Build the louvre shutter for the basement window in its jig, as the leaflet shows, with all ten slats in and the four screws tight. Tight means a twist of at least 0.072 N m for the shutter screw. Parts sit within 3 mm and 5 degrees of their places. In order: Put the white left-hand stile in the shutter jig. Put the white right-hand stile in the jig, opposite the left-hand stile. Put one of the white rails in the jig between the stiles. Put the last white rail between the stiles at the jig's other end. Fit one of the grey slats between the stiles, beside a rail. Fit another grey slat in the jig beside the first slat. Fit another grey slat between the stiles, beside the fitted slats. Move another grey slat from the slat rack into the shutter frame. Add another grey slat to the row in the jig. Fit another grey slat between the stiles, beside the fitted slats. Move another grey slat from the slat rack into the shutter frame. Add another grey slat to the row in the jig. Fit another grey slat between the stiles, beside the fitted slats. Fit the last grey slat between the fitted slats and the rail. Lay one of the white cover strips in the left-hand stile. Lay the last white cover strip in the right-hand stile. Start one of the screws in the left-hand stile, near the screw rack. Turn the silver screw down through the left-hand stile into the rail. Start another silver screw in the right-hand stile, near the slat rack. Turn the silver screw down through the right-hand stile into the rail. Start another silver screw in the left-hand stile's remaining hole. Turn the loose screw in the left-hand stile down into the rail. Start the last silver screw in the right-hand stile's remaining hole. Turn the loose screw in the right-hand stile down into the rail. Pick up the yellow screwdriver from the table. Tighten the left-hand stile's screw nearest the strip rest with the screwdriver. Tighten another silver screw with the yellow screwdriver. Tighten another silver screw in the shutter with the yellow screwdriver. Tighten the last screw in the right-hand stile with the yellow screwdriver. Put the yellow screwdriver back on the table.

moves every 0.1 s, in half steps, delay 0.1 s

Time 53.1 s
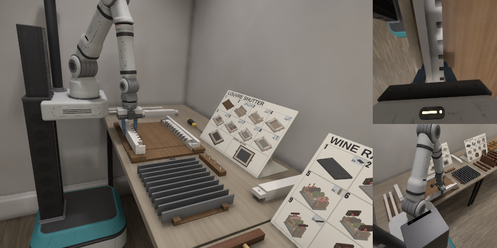C518 R442595497501600501589499545040e422445508

R502500502498500500500
R500502500
R500504500498500498500
R500504502
R500502502
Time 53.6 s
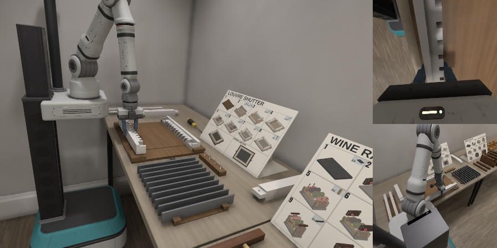C518 R443595497501600499589499545040e423446509

R500502500498500500500
R498502500
hold
R499500504
R498500502
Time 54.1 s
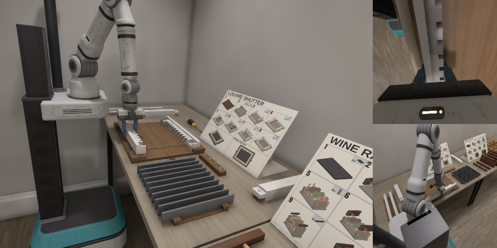C518 R442596497501600498589500545040e424446509

R498502502
R498504502502502500500
R498504502502500502500
R496504501502500502500
R498502500502500502500
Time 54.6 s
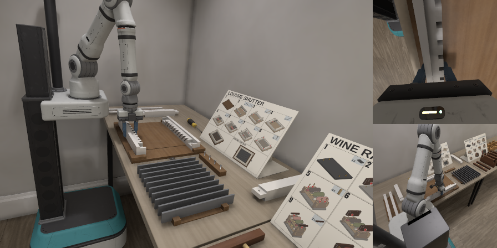C518 R443597497501600499589500545040e425447508

R498502500
R498500502
hold
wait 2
R496500501
R494500499
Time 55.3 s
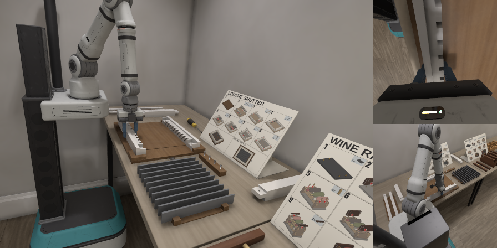C518 R442598497500600500589500545040e425448508

hold
R496502501
hold
R498504500
R498504502498500498500
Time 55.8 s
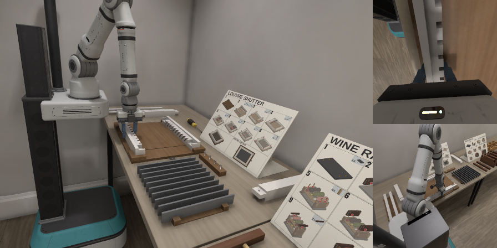C518 R442598497500600500589500545040e425448507

R498504502
R498504502
hold
R500498500
hold
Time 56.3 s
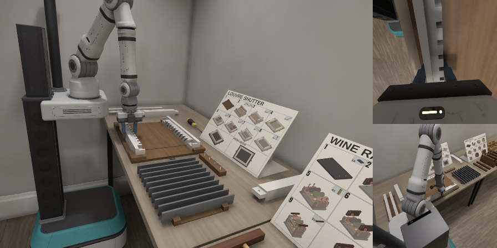C518 R442599497501600499589500545040e426449507

hold
R498498500
hold
hold
R498500502500500500515
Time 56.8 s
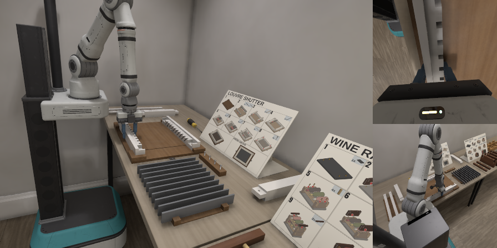C518 R442599497501600499589499545040e426449507

hold
hold
hold
hold
hold
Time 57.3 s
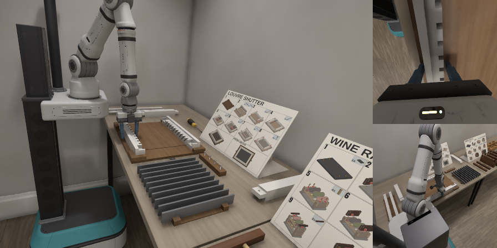C518 R442599497501600499589500545055e426449507

R500482500
R500464500
R500442500
R500430502500502500500
R502428514500506500500
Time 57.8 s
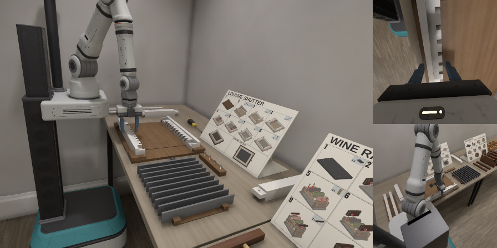C518 R442590497501600499589499545055e420443510

R503436530500512502500
R507454552500520502500
R512470567502528500500
R513482581502534500500
R513488585502536500500
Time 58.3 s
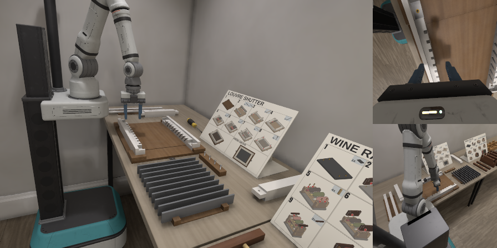C518 R444578509501600499596499529055e409434523

R514490589502538500500
R516492589502538500500
R516492587502538500500
R514490587502536502500
R514490587502536502500
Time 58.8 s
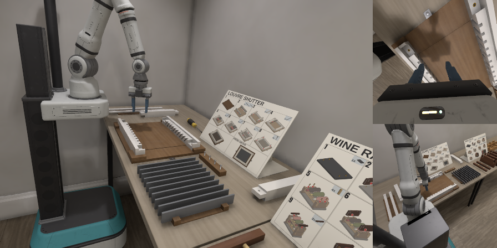C518 R448575531501600500600499496055e409432536

R514490589502538500500
R514492589502538500500
R514492591502536500500
R516496591502536500500
R519498592502536500500
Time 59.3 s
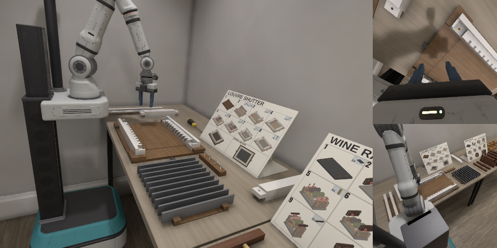C518 R451573554500600500593499464055e408431547

R519502592502536500500
R519502594502534500500
R519506594502532502500
R519508594502532502500
R519512594502532500500
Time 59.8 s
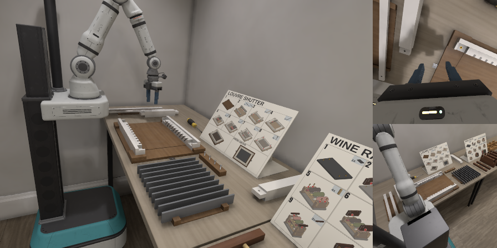C518 R456573577500600500578500437055e411434558

R519512596500532500500
R519514596500532500500
R521514596502532500500
R520516590502530500500
R517520582502528500500
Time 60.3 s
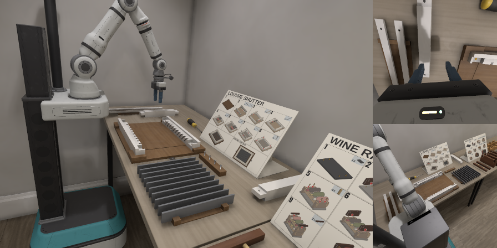C518 R461577602500600500557500418055e416440572

R513534559502520500500
R508546531502512500500
R502546510
R500536502
R500520500
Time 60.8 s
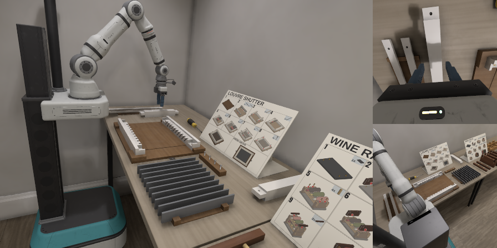C518 R464586612500600500545500411055e423449582

hold
R500500498
hold
hold
R500508500
R500518500
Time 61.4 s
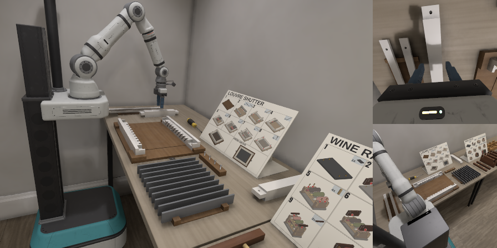C518 R464588612500600501546500411055e424450583

R500532498
R502538498
R502540498498498500500
R502536500
R500530500
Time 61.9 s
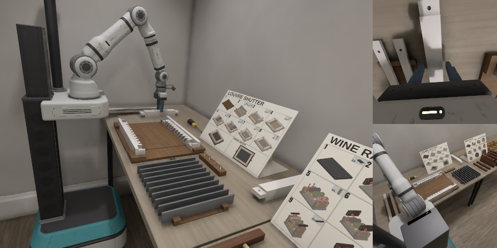C518 R464596612500600500546500411055e428455586

R500522498
R500512498
hold
hold
hold
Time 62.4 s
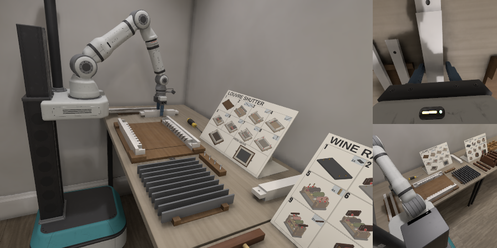C518 R464601612500600500546500411055e431459588

R500500500500500500460
R500500500500500500460
R500500500500500500460
R500498498500500500460
R500498498500500500460
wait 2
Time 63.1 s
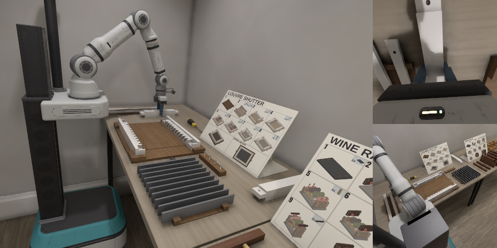C518 R464601611500600500546500411040e431458588

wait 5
R500482500
R500464500
R497444496
R497436492
R496438478
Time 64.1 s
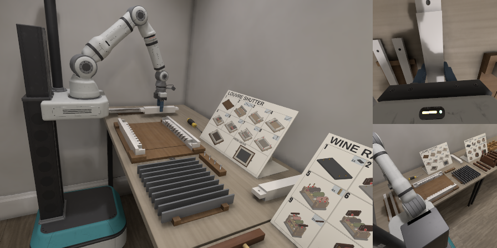C518 R464595611500600500546500411040e428454585

R493450461
R489468439
R486482423500502500500
R484492413
R484494409
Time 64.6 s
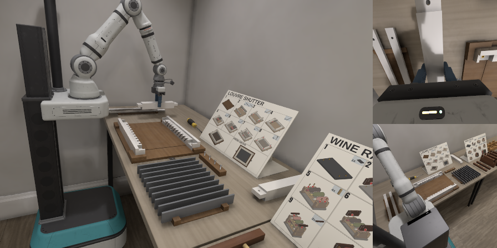C518 R461584597500600500546500411040e422445575

R481494408
R482492410
R482492412
R484492411
R484494411
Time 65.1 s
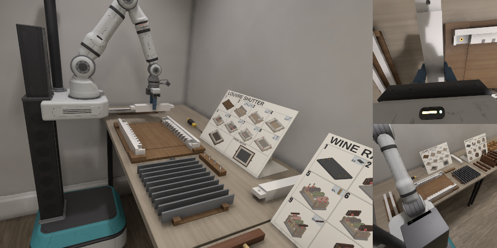C518 R456582574500600500546500411040e420439562

R484494411
R484496413
R485502419
R489518441498502500500
R494532467
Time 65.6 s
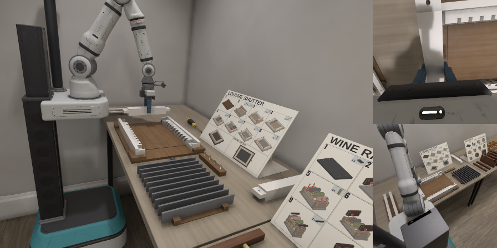C518 R452582552500600500546500411040e418436549

R498536488
R501532496500500500500
R500518500
R500506500
hold
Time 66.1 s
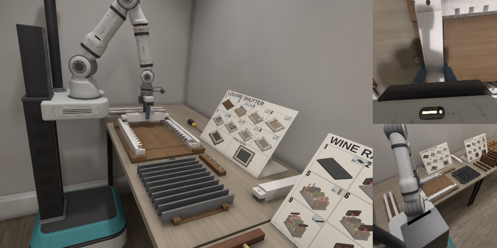C518 R451589549500600500545500411040e426441548

hold
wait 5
R500500500
R500502500
R498504500
R498506500
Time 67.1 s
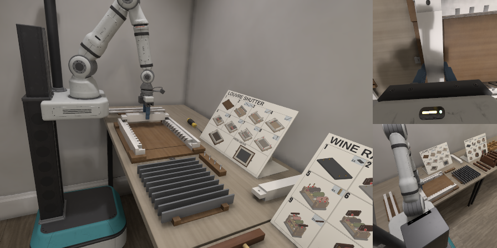C518 R451590549500600500545500411040e426441548

R498506500
R500506500
R500506498
R500506498
R500506500
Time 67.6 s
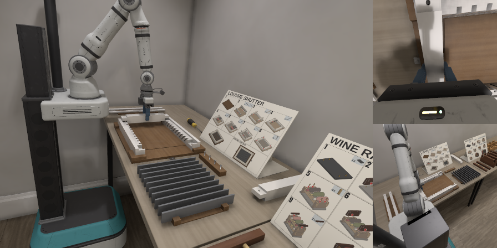C518 R451592549500600500545500411040e428443548

R500506500
R500506500
R500504498
R500504500
R500506500
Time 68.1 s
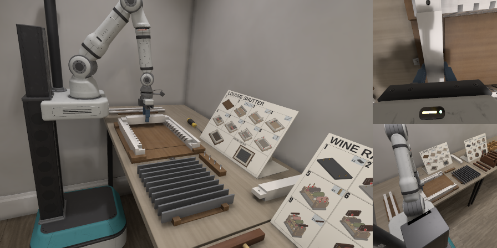C518 R451593549500600500545500411040e430444548

R500498500
hold
hold
hold
hold
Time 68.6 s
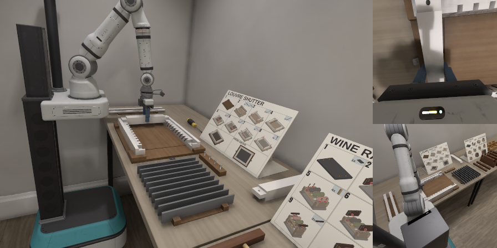C518 R451593549500600500545500411040e430444548

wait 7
R500500500
R500502502498502498500
hold
R498502502
R498504500
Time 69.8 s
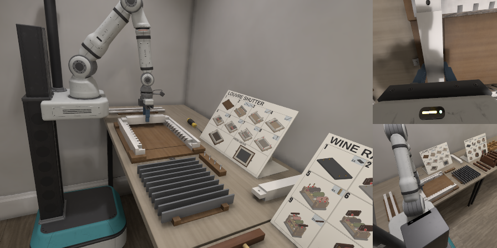C518 R451593550501600499544498410040e430444549

R498504500500500502500
R498504500
R500502502
R498502500
R498502500
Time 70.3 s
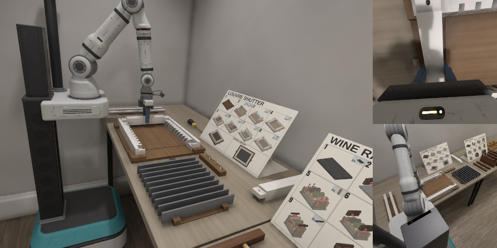C518 R451595550500600499545499410040e431445549

hold
R500502502
R500504502
hold
R498504500
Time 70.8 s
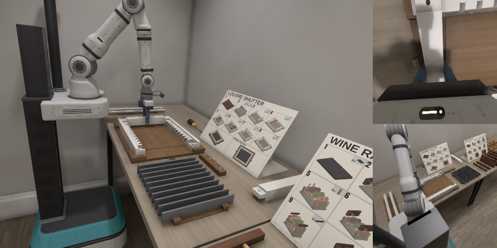C518 R451595550500600499545499411040e432445549

hold
R498502500
R500502502
R500504500
R500504500
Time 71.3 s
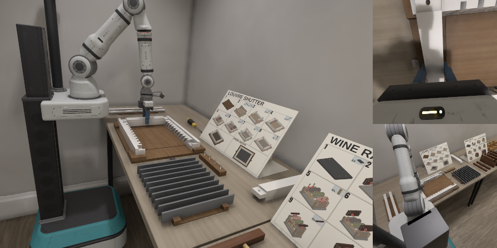C518 R451596550500600499545499411040e433446549

hold
R500502500
hold
R500502500
R500502500
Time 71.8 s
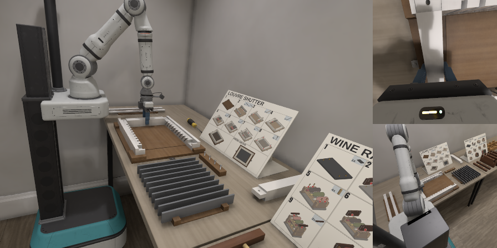C518 R451597550500600499545499410040e434447549

R500504500
hold
hold
R500498500
hold
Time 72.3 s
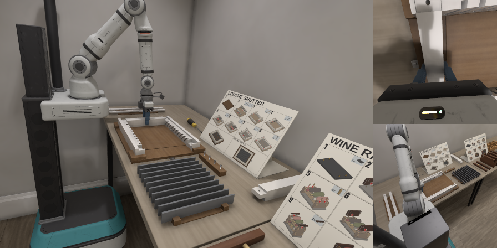C518 R451597550500600499545499410040e434447549

hold
hold
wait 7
R498500500500500500516
hold
hold
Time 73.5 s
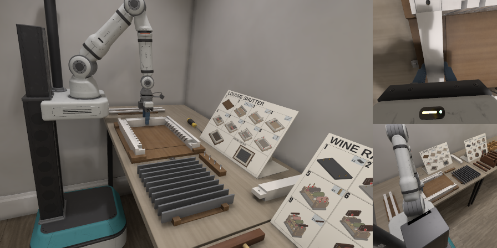C518 R451597550500600499545499410040e434447549

hold
hold
hold
R500484500
R500466502
R500446502
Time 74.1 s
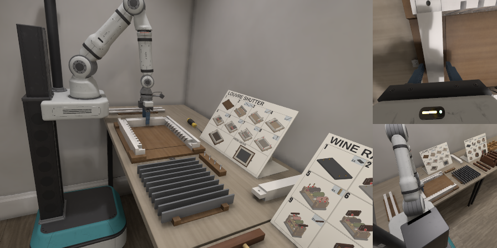C518 R451595550500600499544499410056e433446549

R500432502
R501420506
R500414512
R502412520
R505414528
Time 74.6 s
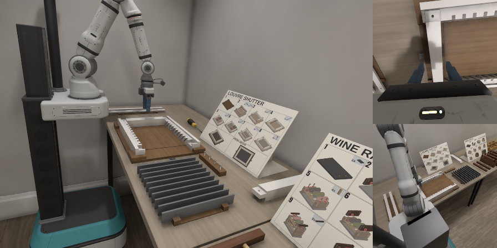C518 R451576552501600499545499410056e414434548

R506416533
R507416537
R505416540502502500500
R505416540
R505418540
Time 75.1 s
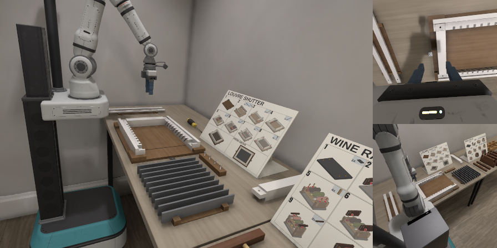C518 R453554561501600499544499410056e393427548

R507420539500500502500
R506428535
R505436530
R502452522
R501466516
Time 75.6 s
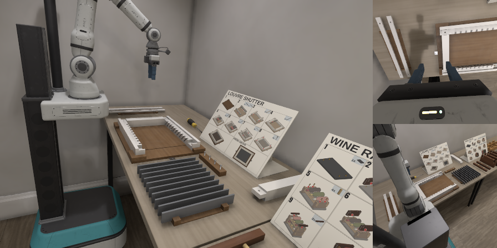C518 R454536569500600499544499410056e381424546

R502482510
hold
hold
hold
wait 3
R500502500
